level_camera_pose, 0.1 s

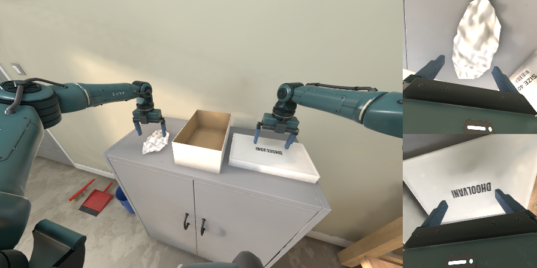R 288 343 438, -1 100 1, 96 1 -28, 110. L -237 361 535, -1 100 0, 100 1 -10, 110. Camera 424, 0 56 83, 100 0 0
R572586359499600501596501472110 L441590384499600500600501490110

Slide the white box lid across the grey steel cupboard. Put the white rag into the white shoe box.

R572591359499600501596501473110 L441598384
